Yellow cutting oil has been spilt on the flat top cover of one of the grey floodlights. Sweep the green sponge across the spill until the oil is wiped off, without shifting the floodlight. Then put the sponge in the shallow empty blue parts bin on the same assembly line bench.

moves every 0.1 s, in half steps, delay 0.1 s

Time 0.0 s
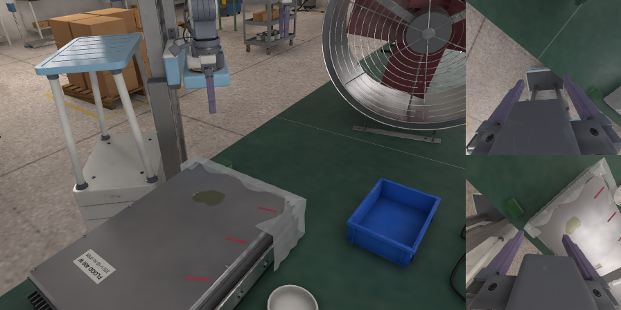C532 R479591461500600500511500401080e471490524 L547577606500600500510500401080e484489635

hold
R500494500 L500494500
R500482500e500482500 L500482500e500482500
R500464500e500464500 L500464500e500464500
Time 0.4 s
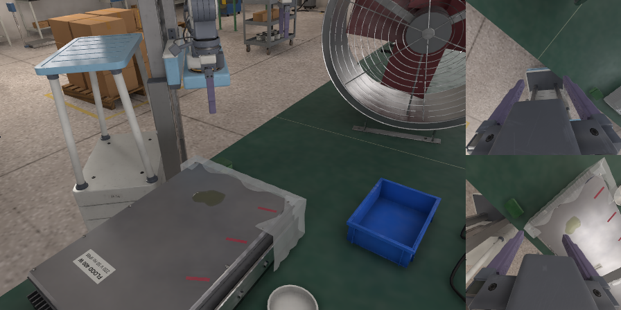C532 R479591461500600500511500401080e471490524 L547577606500600500510500401080e484489635

R500446500e500450502 L500446500e500450500
R500440500e499446504 L500440500e498446500
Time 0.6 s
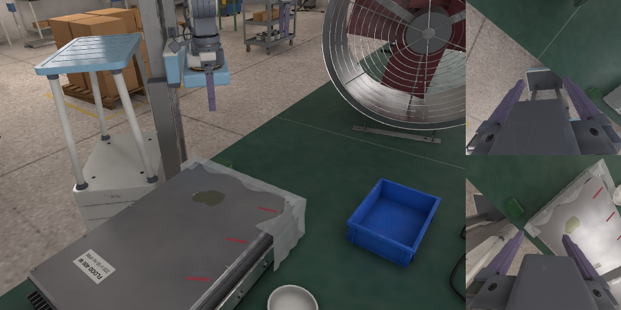C532 R479588461500600500511500401080e471488524 L547574606500600500510500401080e483487635

R500438500e499446504 L500438500e498446500
R500444500e500446502 L498444500e498448500
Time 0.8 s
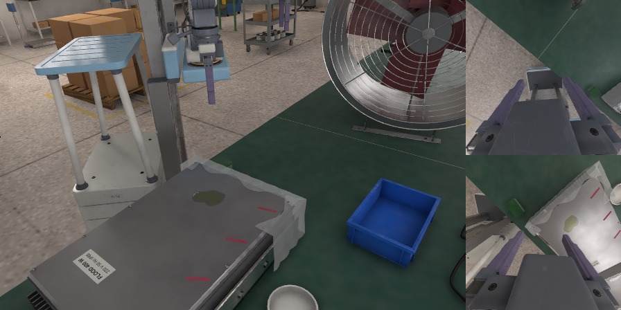C532 R479583461500600500511500401080e471483524 L547569606500600500510500401080e483482635

R500448500e500448500 L500448500e500448500
R500454500e500450498 L500454500e502450500
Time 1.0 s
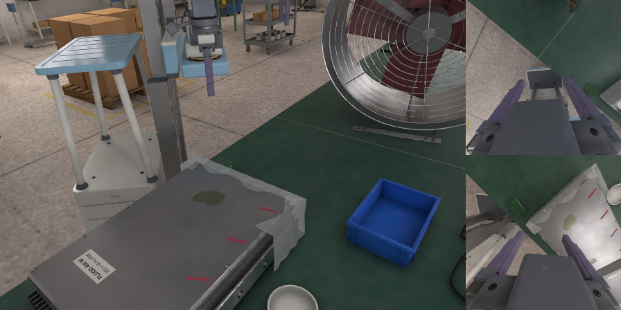C532 R479578461500600500511500401080e471479525 L547565606500600500510500401080e483478635

R500464500e501454494 L500464500e504452497
hold
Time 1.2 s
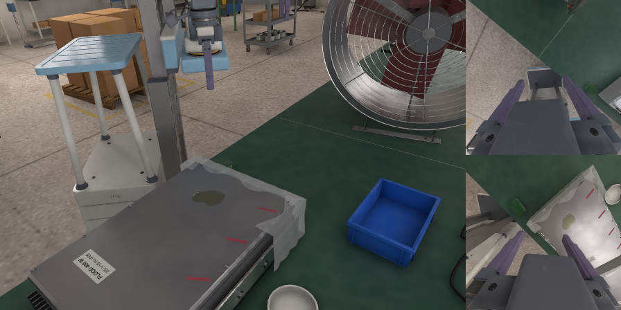C532 R479573461500600500511500401080e471474525 L547560606500600500510500401080e483473635

hold
hold
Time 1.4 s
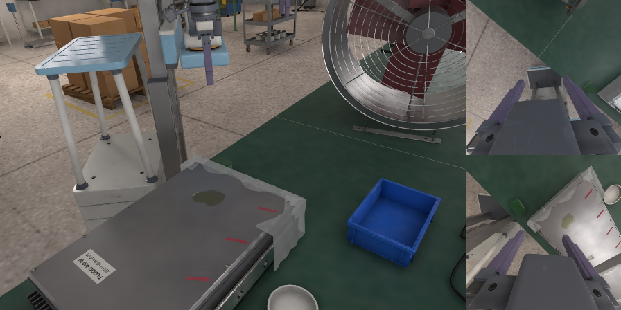C532 R479571460500600500511500401080e471471524 L547558606500600500510500401080e484470635

hold
hold
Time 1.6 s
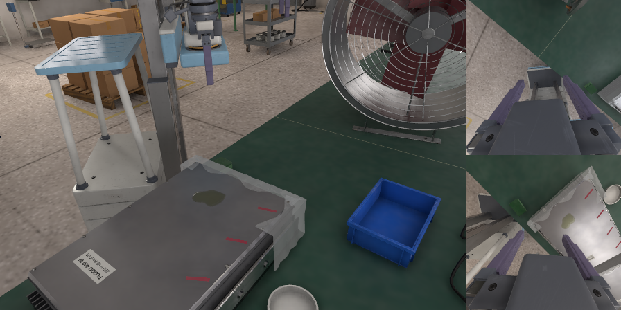C532 R479571461500600500511500401080e471471524 L547558606500600500510500401080e484469635

R503508504499516496500
R505520507501530492500
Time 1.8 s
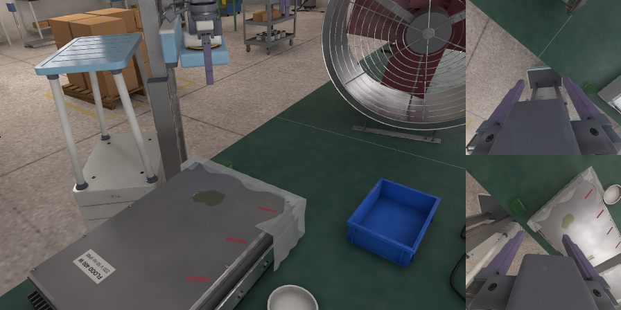C532 R479571461500600500511500401080e471471524 L547557606500600500510500401080e484469635

R508536511500542490500
R511546514500546490500
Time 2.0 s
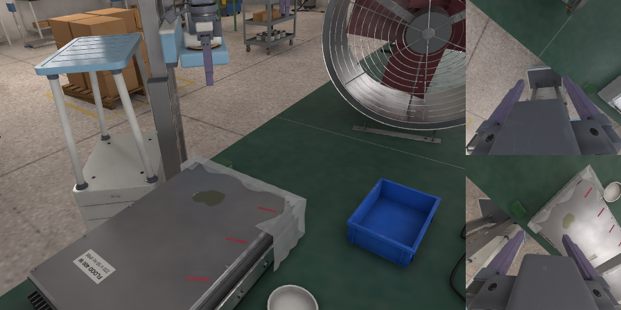C532 R480572461502600500503500400080e471471524 L547557606500600500510500401080e484469635

R513554518501548492500
R516560520501548492500
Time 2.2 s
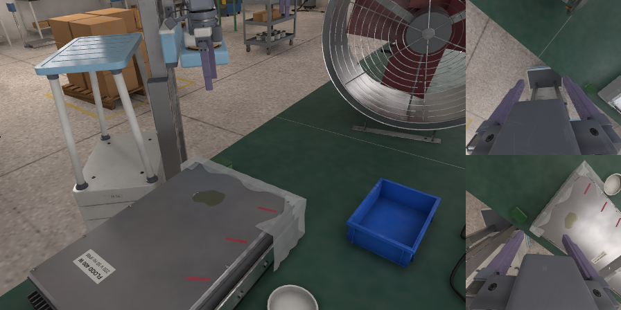C532 R481576462505600500489500401080e471471523 L547557606500600500510500401080e484469635

R516566522499546494500
R516570522499546494500
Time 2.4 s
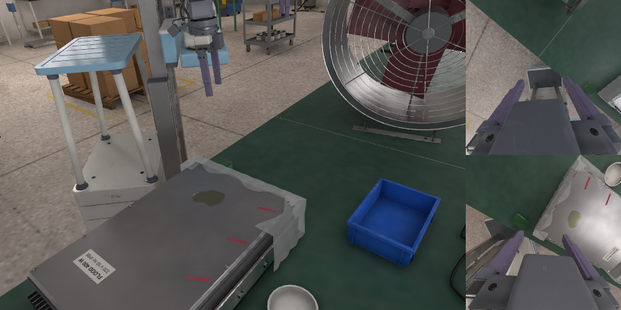C532 R482581464507600499475501403080e471472521 L547557606500600500510500401080e484469635

R517572526499548496500
R517576528499548496500
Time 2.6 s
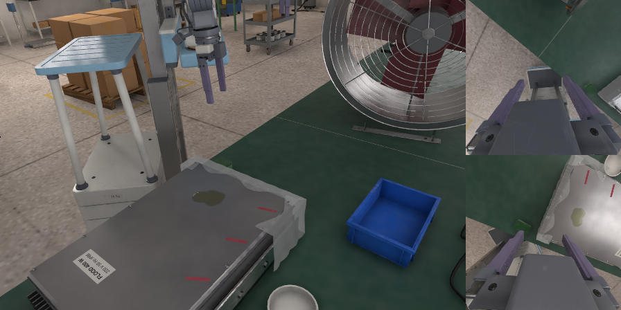C532 R483587466509600497462501408080e471472520 L547557606500600500510500401080e484469635

R517576528498548498500
R517578530498546498500
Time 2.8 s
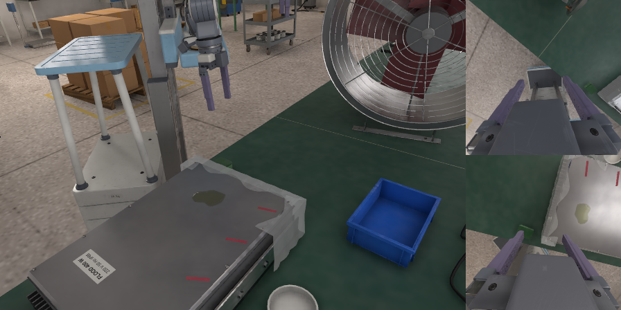C532 R485594468509599496449501414080e472474517 L547557606500600500510500401080e484469635

R517576530498548500500
R516576532498548500500
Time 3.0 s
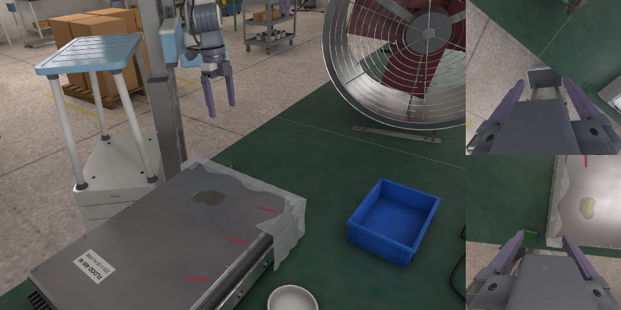C532 R486601470509599494437501422080e474476514 L547557606500600500510500401080e484469635

R516576532498548502500
R514578534496546503500
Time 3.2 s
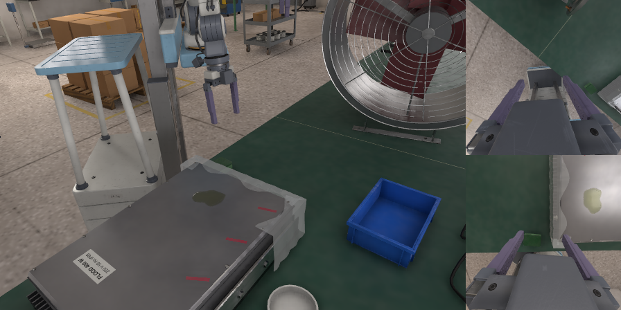C532 R488607473508599492426501432080e476478510 L547557606500600500510500401080e484469635

R512576534496546503500
R510574535495546505500
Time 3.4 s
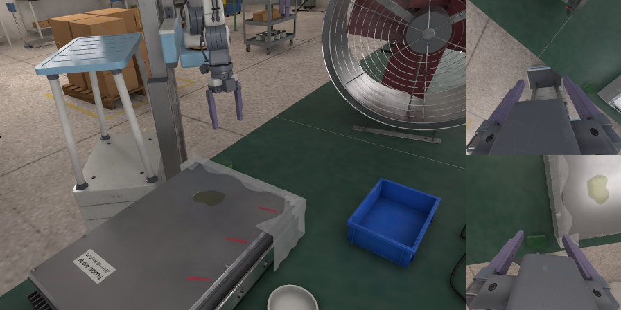C532 R489614476506599491418499443080e480482506 L547557606500600500510500401080e484469635

R508572535495546507500
R504572536493546507500
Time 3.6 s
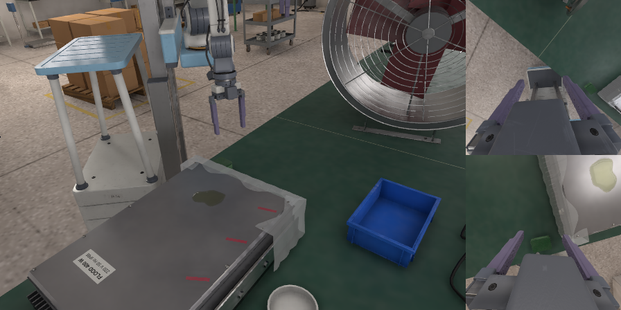C532 R490621479503599489410498456080e483486502 L547557606500600500510500401080e484469635

R502570536491546508500
R500570538491546508500
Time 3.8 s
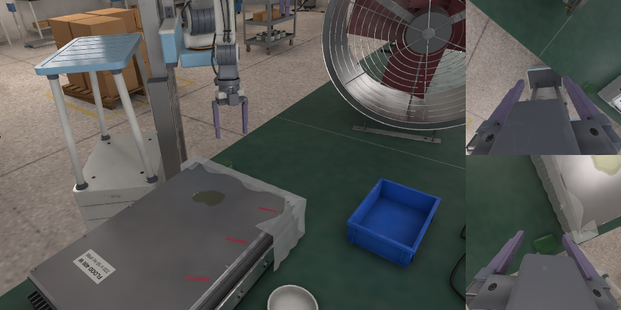C532 R491627482499599487405495469080e488491498 L547557606500600500510500401080e484469635

R498568539490546510500
R495564539488544510500
